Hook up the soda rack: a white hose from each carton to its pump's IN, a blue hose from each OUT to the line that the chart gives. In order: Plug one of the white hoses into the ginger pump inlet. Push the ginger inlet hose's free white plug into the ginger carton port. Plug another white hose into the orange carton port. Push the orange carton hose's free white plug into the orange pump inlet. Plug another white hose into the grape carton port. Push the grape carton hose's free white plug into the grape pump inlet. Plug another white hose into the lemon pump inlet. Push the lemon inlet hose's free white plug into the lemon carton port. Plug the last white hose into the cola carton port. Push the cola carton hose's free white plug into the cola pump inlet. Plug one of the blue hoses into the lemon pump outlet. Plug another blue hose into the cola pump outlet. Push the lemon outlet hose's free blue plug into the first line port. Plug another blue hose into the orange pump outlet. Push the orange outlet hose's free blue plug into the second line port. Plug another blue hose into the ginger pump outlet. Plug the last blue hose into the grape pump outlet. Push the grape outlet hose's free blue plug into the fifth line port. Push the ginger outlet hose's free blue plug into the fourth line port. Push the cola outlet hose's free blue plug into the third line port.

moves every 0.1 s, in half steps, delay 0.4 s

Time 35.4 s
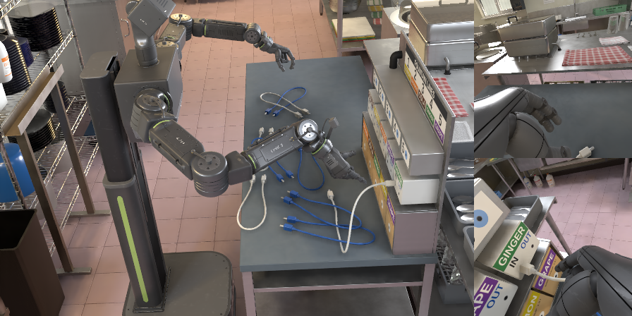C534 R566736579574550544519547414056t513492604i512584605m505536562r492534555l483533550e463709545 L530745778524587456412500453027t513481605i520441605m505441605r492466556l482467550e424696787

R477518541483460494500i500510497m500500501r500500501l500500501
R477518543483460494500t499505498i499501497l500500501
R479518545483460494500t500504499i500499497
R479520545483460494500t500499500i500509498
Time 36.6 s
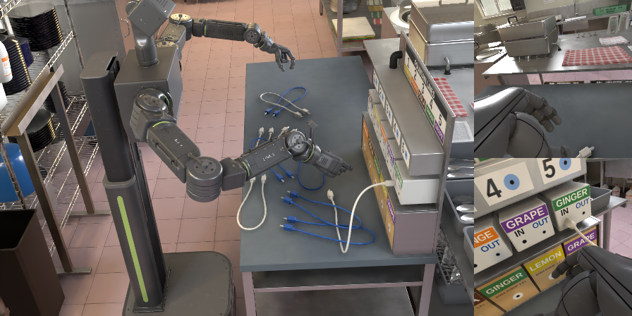C534 R556746601540562567575520437032t513510605i513571606m505537563r492534555l482533550e459711543 L529745778524587456412500453027t513481605i520441605m505441605r492466556l482467550e424696787

R491560523483458494500t500503499i500495499
R496568519483458494500t501514498i502485497m500500497r500500498l500500498
R500574516483460494500t500501500i500498500m500499500r500500501l501500500
R502578516483460494500t500506499i500494499m500500499r500500499l500500499
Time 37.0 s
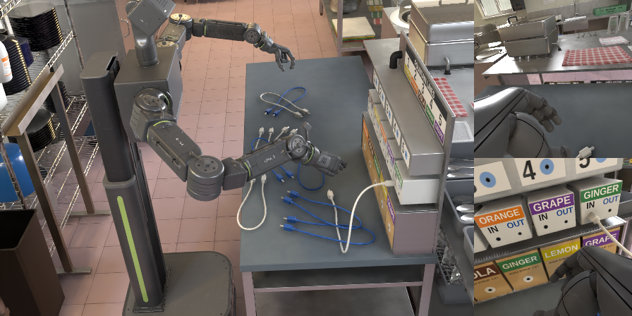C534 R554750607529567569586513451025t512513604i513565606m505537563r492534555l482533550e460711544 L529745778524587456412500453027t513481605i520441605m505441605r492466556l482467550e424696787

R500582516483460494500t500496501i499506501m500500501r500500501l500500501e536502530
R502580516483462494500t500498501
R502572514483464494500m500500501
R501564512485468494500
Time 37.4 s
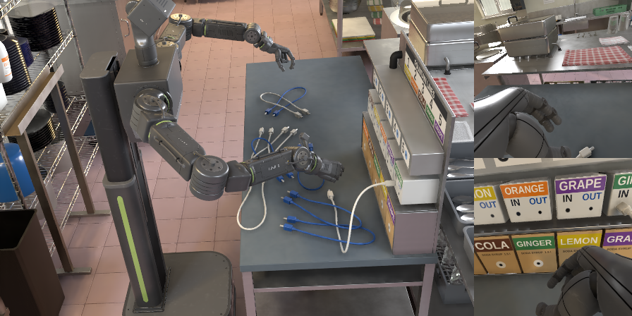C534 R553761610515572567596506471011t513522604i514555604m505537561r492534555l482533549e462712546 L530745778524587456412500453027t513481605i520441605m505441605r492466556l482467550e424696787

R501550510487474495500
R501538508492480497500
R498524504494488499500
hold
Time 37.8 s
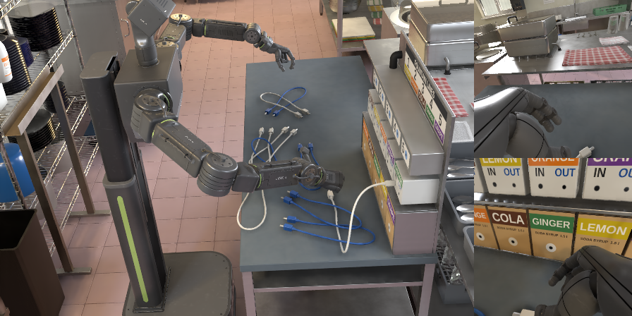C534 R553774613503578563600502492017t513519605i513560605m505537562r492534555l482533550e468713551 L530745778524587456412500453027t513481605i520441605m505441605r492466556l482467550e424696787

hold
hold
hold
R498498498
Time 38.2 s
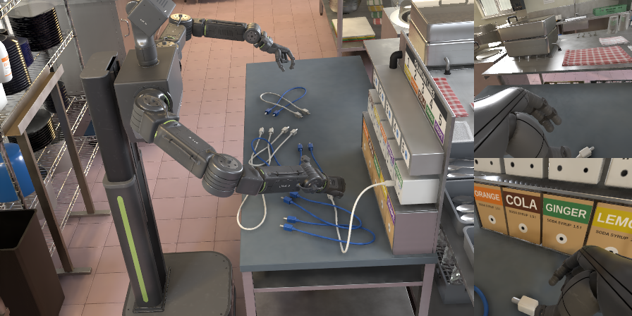C534 R553781614497581558600500505017t513519605i513560605m505537562r492534556l482533550e470717555 L530745778524587456412500453027t513481605i520441605m505441605r492466556l482467550e424696787

hold
R498504504
R497510512t500501500i500499500
R499522522
R499530528
R501534528502500498500
R501534524
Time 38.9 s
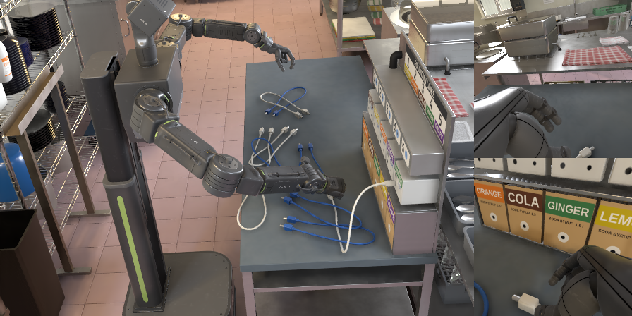C534 R553782615497582557600500506017t513519605i513560605m505537562r492534556l482533550e470718555 L529745778524587456412500453027t513481605i520441605m505441605r492466556l482467550e424696787

R498530518
R497524512
hold
hold
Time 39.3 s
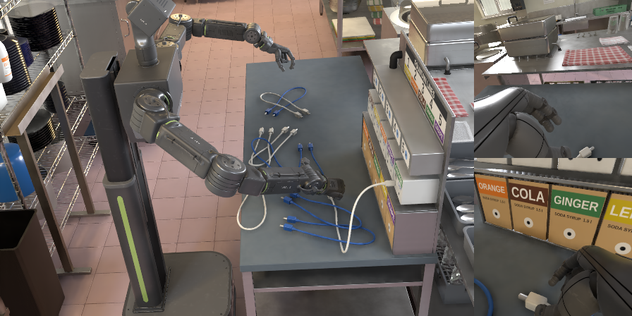C534 R553786618497582558600500506016t513519605i513560605m505537562r492534556l482533550e472720558 L530745778524587456412500453027t513481605i520441605m505441605r492466556l482467550e424696787

hold
hold
hold
R498500500
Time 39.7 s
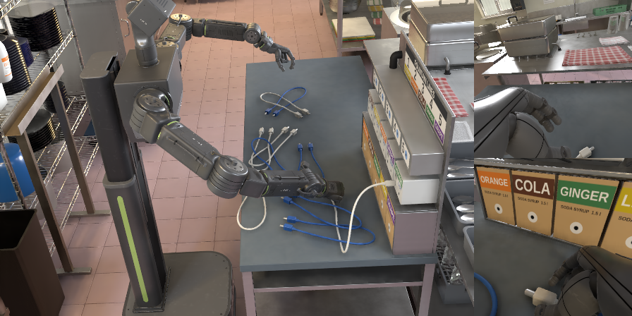C534 R553791621497581558600499506016t513519605i513560605m505537562r492534556l482533550e473723561 L530745778524587456412500453027t513481605i520441605m505441605r492466556l482467550e424696787

R496500500
R496502498
R496504498
R496504498
R494504499
R494504499498502500500
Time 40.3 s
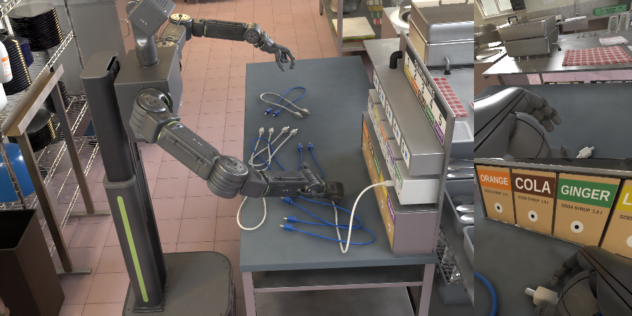C534 R553791621497582558600499506016t513519605i513560605m505537562r492534556l482533550e473723561 L530745778524587456412500453027t513481605i520441605m505441605r492466556l482467550e424696787

R496504498
R498504498
R498506500
hold
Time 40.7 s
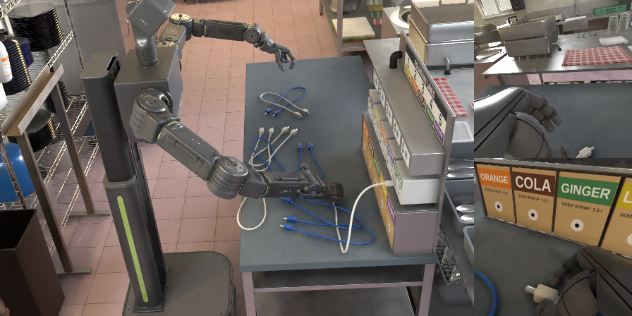C534 R553792621497582558600499506016t513519605i513560605m505537562r492534556l482533550e472724561 L530745778524587456412500453027t513481605i520441605m505441605r492466556l482467550e424696787

R498498500
hold
R498498500t499500500
hold
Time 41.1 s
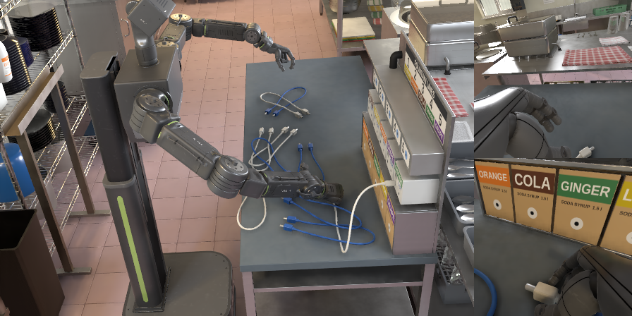C534 R553792621498582557600499505016t513519605i513560605m505537562r492534556l482533550e473723561 L529745778524587456412500453027t513481605i520441605m505441605r492466556l482467550e424696787

hold
Rt499500499
Rt499503499i500499500
Rt500505500i500496500
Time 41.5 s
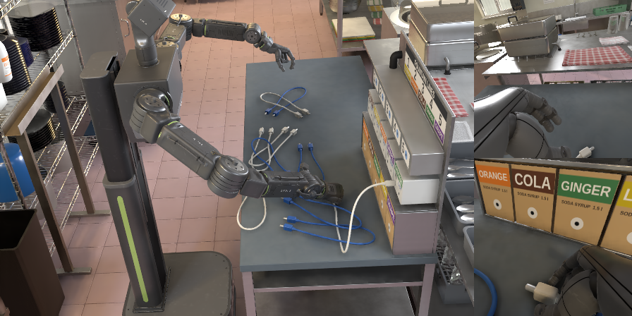C534 R553792621498582557600499505016t513520605i513560605m505537562r492534556l482533550e473723561 L530745778524587456412500453027t513481605i520441605m505441605r492466556l482467550e424696787

Rt500503500
Rt500503500i500496500
Rt500503500i500496500
Ri500496500
Rt500503500i500496500
Rt499503500i500496500
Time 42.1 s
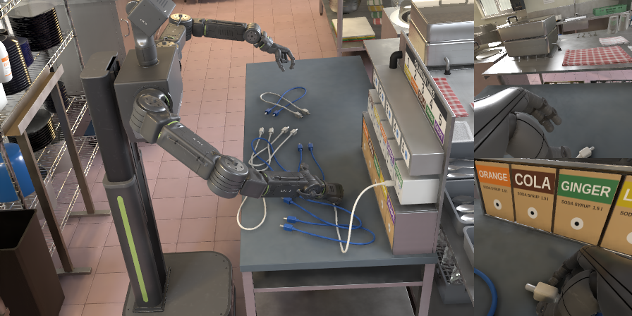C534 R553792621498582557600499505011t513523604i513557605m505537562r492534556l482533550e473723561 L530745778524587456412500453027t513481605i520441605m505441605r492466556l482467550e424696787

Rt501512496i502488496m500500499r500500499l500500499
Rt503525489i505476488m500500497r500500497l501500498
Rt505535480i507467479
Ri507468480m500500497l501500498
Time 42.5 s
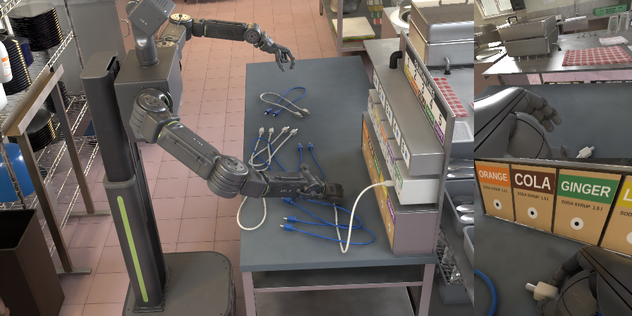C534 R553792621498582557600499505007t513525604i513553605m505537562r492534556l482533550e473723561 L529745778524587456412500453027t513481605i520441605m505441605r492466556l482467550e424696787

Rt504534481i507468480m500500497r500500498l500500498
Ri507467480r500500498
Rm500500497r500500498l500500498
hold
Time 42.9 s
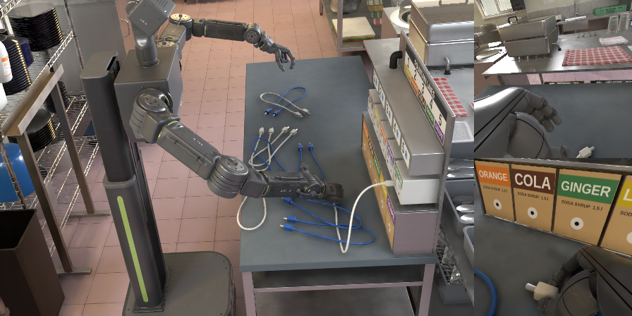C534 R553793621498582557600499505003t513528604i513551605m505537560r492534553l482533548e473723561 L530745778524587456412500453027t513481605i520441605m505441605r492466556l482467550e424696787

Rt505534481m500500498r500500498l501501498
R496496498m500500498r500500498
R498484498
R498470498m500501498r500501498l500501499
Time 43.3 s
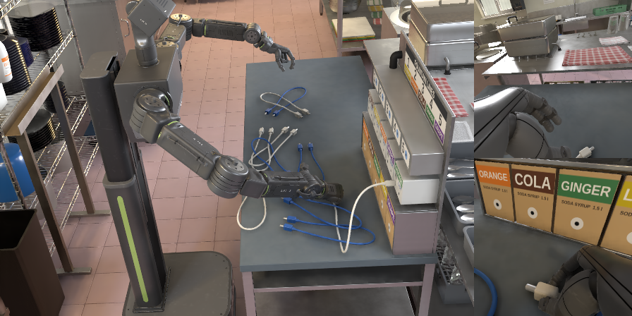C534 R553792621498582557600499505003t513528604i513551605m505537556r492534551l482533546e473723561 L529745778524587456412500453027t513481605i520441605m505441605r492466556l482467550e424696787

R498456498502504502500
R500446498502508504500
R502450500505516506500r499501499l499501499
R506462499507524507500
R510476499509532509500
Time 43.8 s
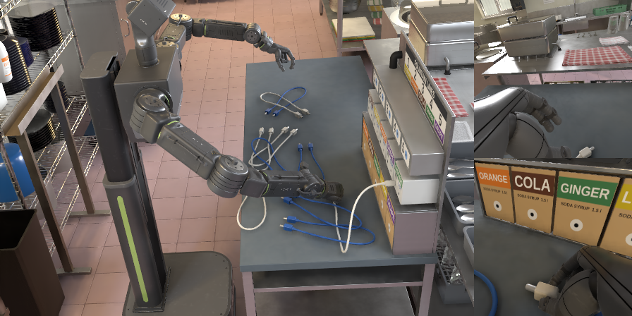C534 R553791621498582557600499505003t513528604i513551605m505537554r492534549l483534544e473722560 L530745778524587456412500453027t513481605i520441605m505441605r492466556l482467550e424696787

R512488499509536509500t506535479i508466478r500501499
R514494500509540509500
R514496500511542509500
R514498500511542511500
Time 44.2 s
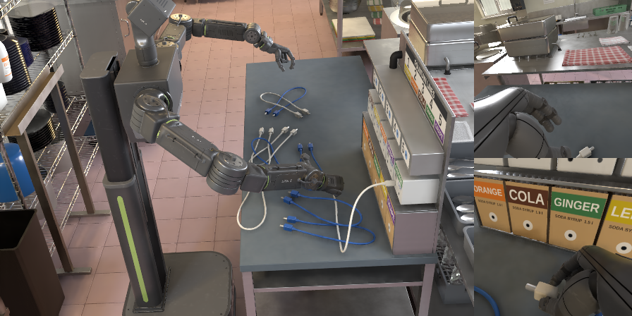C534 R553783621500581559600502498004t513528604i513551605m505538553r491535547l481535543e473718558 L529745778524587456412500453027t513481605i520441605m505441605r492466556l482467550e424696787

R512498499511542511500t506536478i508464476
R512498499511542511500e502522516
R512498501509544511500
R512498501509544511500
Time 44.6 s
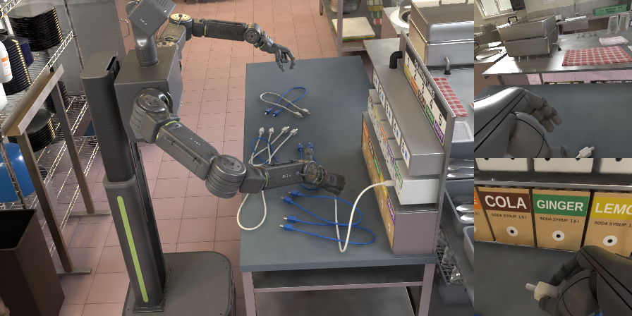C534 R556782621508578562597508478003t513528603i513551605m505538553r491536547l481535543e471721558 L530745778524587456412500453027t513481605i520441605m505441605r492466556l482467550e424696787

R514498500509542511500
R512498501509542511500
R514496500509542509500
R514496500509542509500
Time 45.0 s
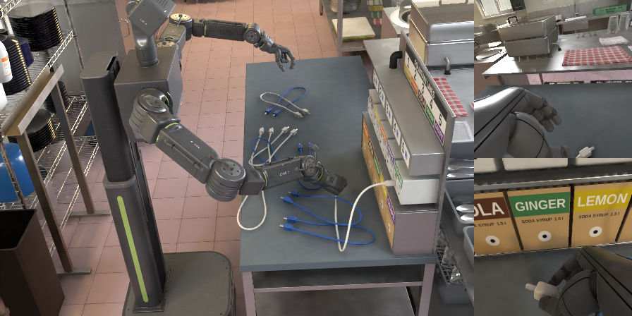C534 R558782621517575564589516457003t513529603i513551605m505538553r491536547l481535543e471725560 L530745778524587456412500453027t513481605i520441605m505441605r492466556l482467550e424696787

R514498500509542511500
R514498500511542511500e518506532
R514496500511542511500
R512496501509542511500
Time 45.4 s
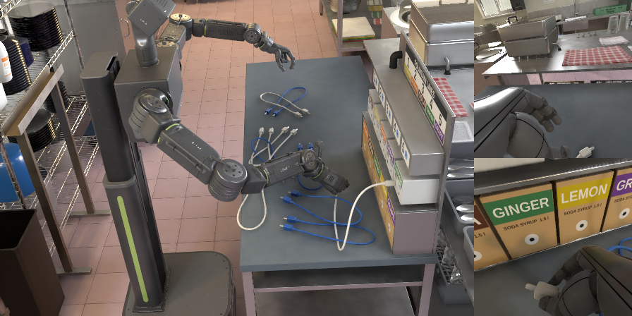C534 R561781622528573562575524439003t513529603i513551605m505538553r491536547l481535543e472728564 L530745778524587456412500453027t513481605i520441605m505441605r492466556l482467550e424696787

R512496501509542511500
R510496501509542511500
R512496499509542511500
R514496498509542511500
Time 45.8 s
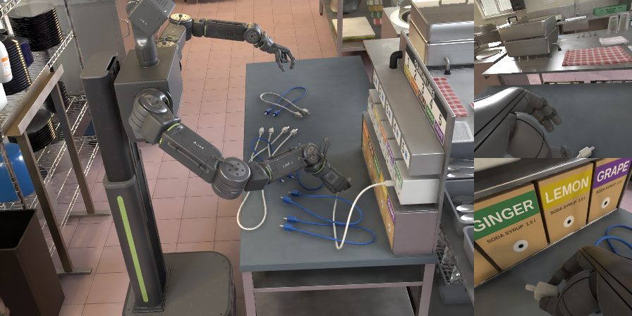C534 R564781622537571559558532425003t512529603i513551605m505538553r491536547l481535543e474730569 L530745778524587456412500453027t513481605i520441605m505441605r492466556l482467550e424696787

R520498500509542511500
R526502501509542511500
R534508500509542511500
R538510500509540509500
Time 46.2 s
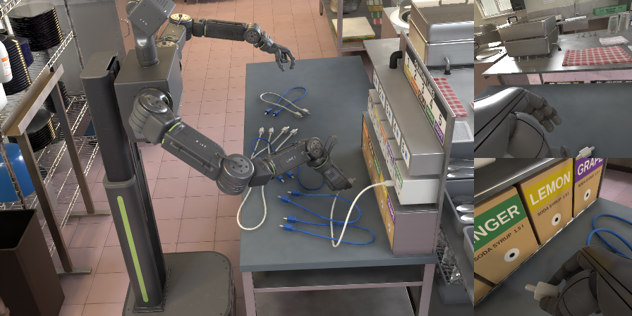C534 R567781622546571553537539416003t512529603i513551605m505538553r491536547l481535543e477731574 L530745778524587456412500453027t513481605i520441605m505441605r492466556l482467550e424696787

R538510498509536509500
R532508498507528507500
R526506499505522506500
hold
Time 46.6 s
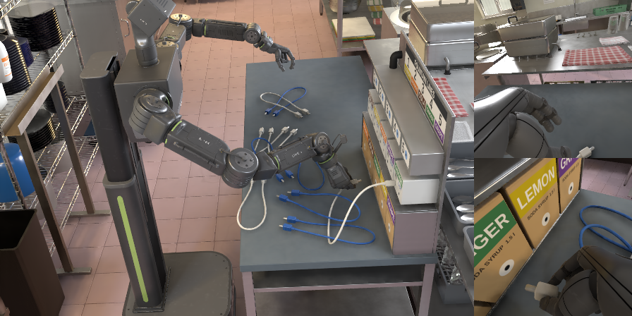C534 R571781622553572546515546412003t512529603i513552605m505538553r491536547l481535543e481731583 L529745778524587456412500453027t513481605i520441605m505441605r492466556l482467550e424696787

hold
R500498498500504500500
Rt508536478i508463475
R498498498
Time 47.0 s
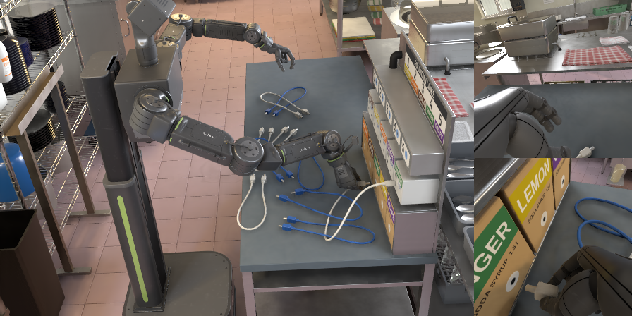C534 R577783622557572540497550413003t512529603i514552605m505538553r491536547l481535543e485728594 L530745778524587456412500453027t513481605i520441605m505441605r492466556l482467550e424696787

hold
hold
hold
hold
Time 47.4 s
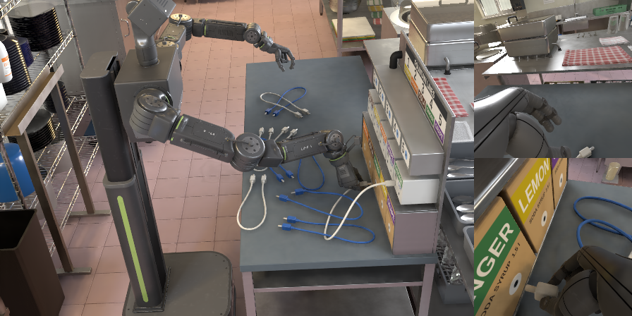C534 R578783622557572538494550414003t512529603i513552605m505538553r491536547l481535543e486728597 L529745778524587456412500453027t513481605i520441605m505441605r492466556l482467550e424696787

hold
hold
hold
R500498498
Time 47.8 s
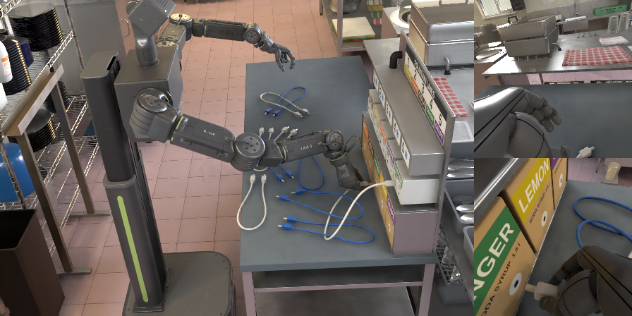C534 R579783622557572538494550414003t513529603i513552605m505538553r491536547l481535543e486727597 L530745778524587456412500453027t513481605i520441605m505441605r492466556l482467550e424696787

R504496500
R510494501500502498500
R512494501
R512496499
R508496499
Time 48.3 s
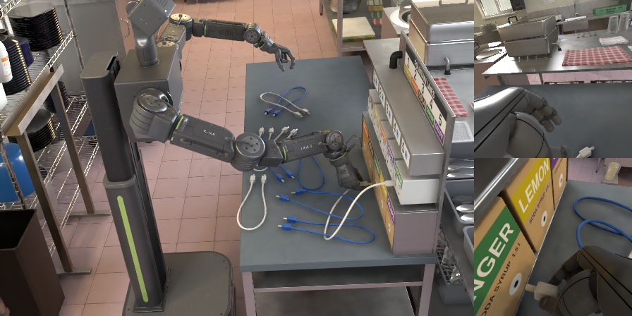C534 R579783622557572538494550414003t513529603i513552605m505538553r491536547l481535543e486727597 L530745778524587456412500453027t513481605i520441605m505441605r492466556l482467550e424696787

R506496497
R504496500
R504498500
hold
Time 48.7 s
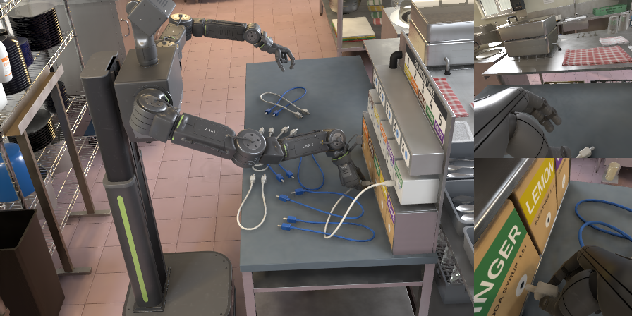C534 R581783622558572538494550414003t513529603i513552605m505538553r491536547l481535543e487726601 L530745778524587456412500453027t513481605i520441605m505441605r492466556l482467550e424696787

R502500498
R502498498
R502498500
Rt508535479
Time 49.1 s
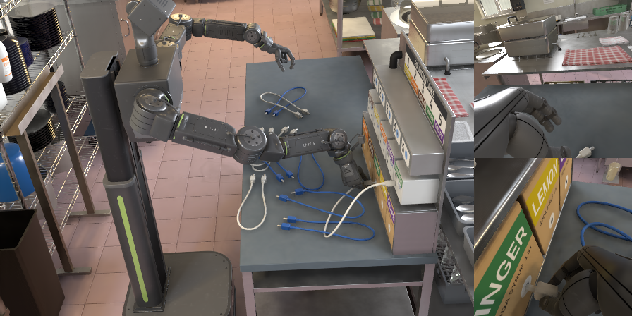C534 R582783622558572537494550414003t513529603i513552605m505538553r491536547l481535543e488725603 L530745778524587456412500453027t513481605i520441605m505441605r492466556l482467550e424696787

hold
hold
hold
hold
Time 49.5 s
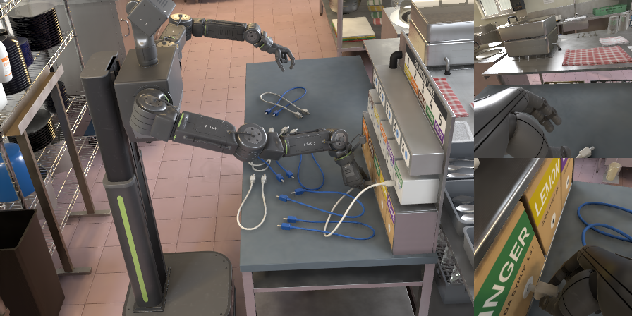C534 R583783622558572537494550414003t513529603i513552605m505538553r491536547l481535543e488724605 L529745778524587456412500453027t513481605i520441605m505441605r492466556l482467550e424696787

R500498498
R504498498
R504496498
R506496497
R504498498
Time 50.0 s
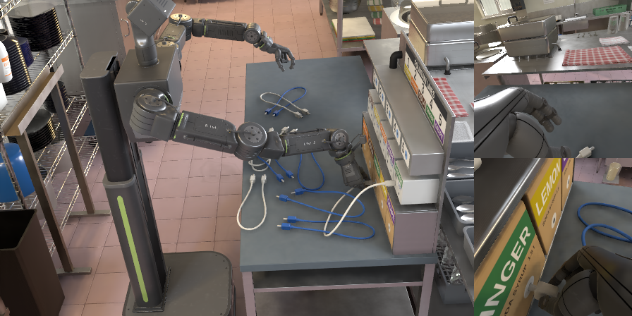C534 R583783622558572537494550414003t514529603i513552605m505538553r491536547l481535543e488724606 L529745778524587456412500453027t513481605i520441605m505441605r492466556l482467550e424696787

R504496500
R504496500
hold
Re502482534
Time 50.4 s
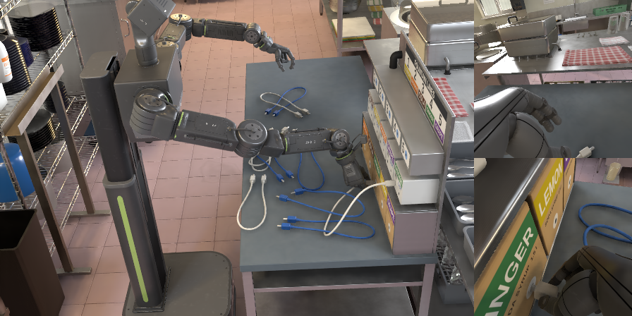C534 R584783622558572537494550414003t514529603i513552605m505538553r491536547l481535543e488722608 L529745778524587456412500453027t513481605i520441605m505441605r492466556l482467550e424696787

hold
R500496498e500488520
hold
hold
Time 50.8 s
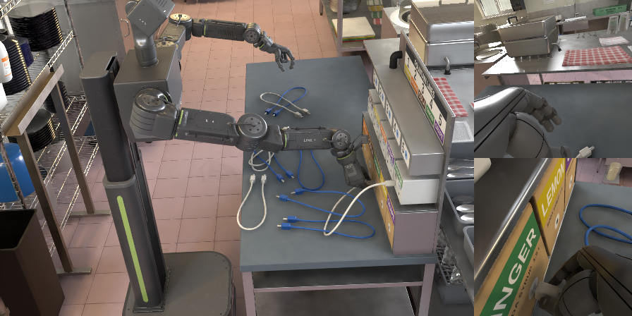C534 R585783622558572537494550414003t513529603i513552605m505538553r491536547l481535543e489720613 L529745778524587456412500453027t513481605i520441605m505441605r492466556l482467550e424696787

hold
hold
hold
hold
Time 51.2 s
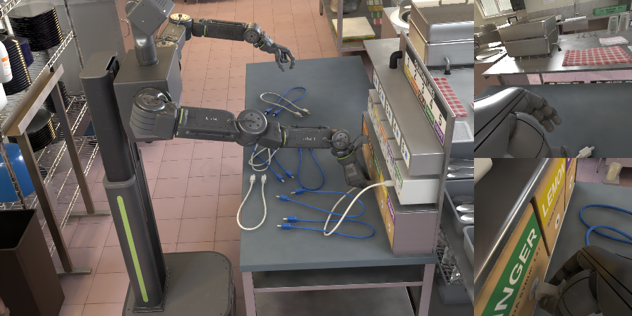C534 R585783622558572537493550414003t513529603i513552605m505538553r491536547l481535543e489718617 L529745778524587456412500453027t513481605i520441605m505441605r492466556l482467550e424696787

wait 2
Re500494518 L500500498
Re499490530 L500506498
R502496498e500490534 L500512498e502514500
L500514498
hold
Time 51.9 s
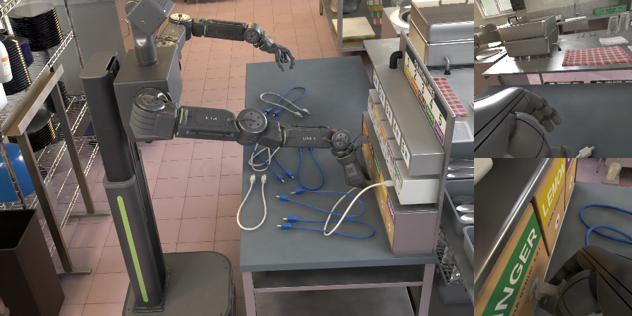C534 R585783622558572537493550414003t513529603i513552605m505538553r491536547l481535543e489718617 L529745778524587456412500453027t513481605i520441605m505441605r492466556l482467550e424696787

hold
hold
hold
hold
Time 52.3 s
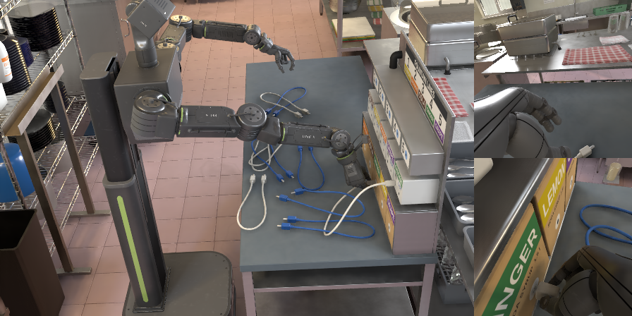C534 R585783622558572537494550414003t512529603i513552605m505538553r491536547l481535543e489716622 L529747778524587456412500453027t513481605i520441605m505441605r492466556l482467550e424697787

hold
R502498500
R504496500
hold
R504496498e502518464
R502498498
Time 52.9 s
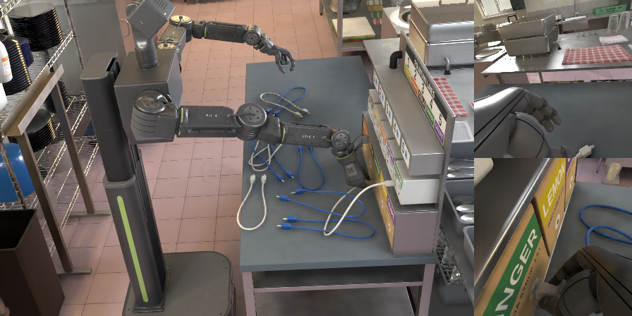C534 R585783622558572537493550414003t512530603i513552605m505538553r491536547l481535543e489716622 L529747778524586456412500453027t513481605i520441605m505441605r492466556l482467550e424698787

hold
Re501512474 L498498498
hold
R498498498
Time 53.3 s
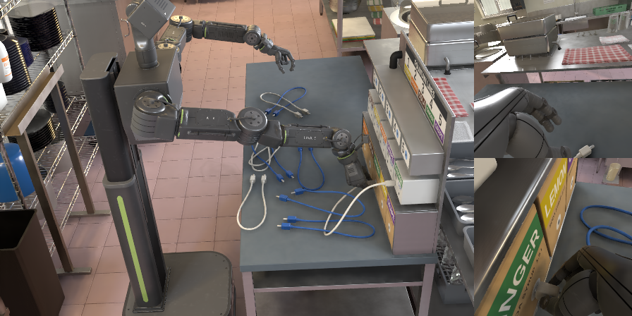C534 R585783622558572537493550413003t513530603i513552605m505538553r491536547l481535543e489718618 L530747778524587456412500453027t513481605i520441605m505441605r492466556l482467550e424698787

hold
hold
hold
hold
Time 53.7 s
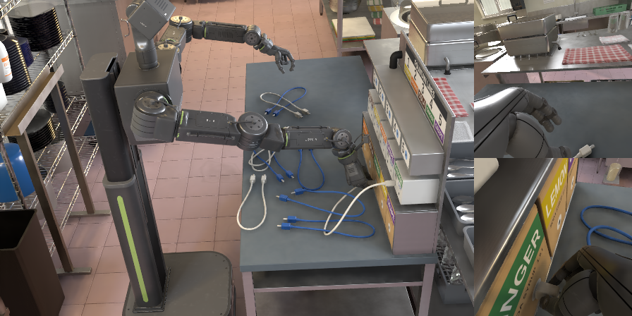C534 R586783622558572537493550414003t513530603i513552605m505538553r491536547l481535543e490720614 L529747778524587456412500453027t513481605i520441605m505441605r492466556l482467550e424698787

R496496498
hold
R492496499
R490498499
hold
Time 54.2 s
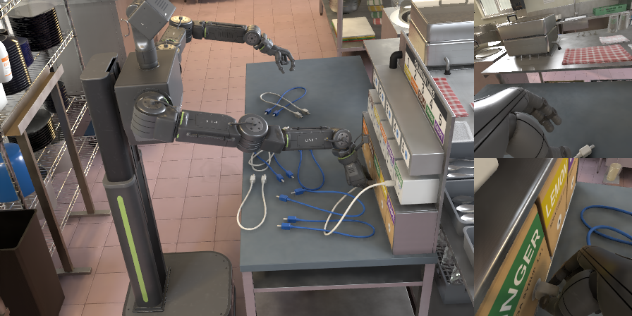C534 R586783622558572537494550413003t513530603i513552605m505538553r491536547l481535543e490721612 L529747778524587456412500453027t513481605i520441605m505441605r492466556l482467550e424698787

hold
hold
hold
Rt505534480i509462474
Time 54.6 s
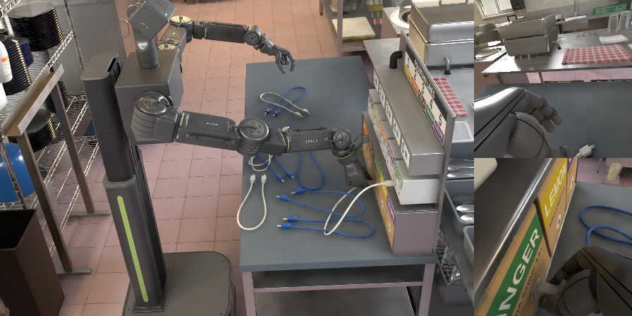C534 R585783622558572537494550413003t515529603i513552605m505538553r491536547l481535543e489723608 L530748778524587456412500453027t513481605i520441605m505441605r492466556l482467550e424698787

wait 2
Rt502519492i504478490
Rt500501500i501500500
Rt500499500i500501500
Rt500499500i500502500
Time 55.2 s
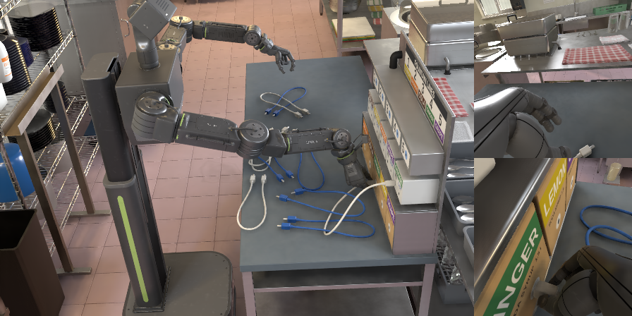C534 R585783622558572537494550413003t515529603i513552605m505538553r491536547l481535543e489723607 L530748778524587456412500453027t513481605i520441605m505441605r492466556l482467550e423698787

Rt500499500
Rt500498500i500502500
Rt499492500i499506500m500499503r500499503l501498502
Rt498493500m500500505l500499502
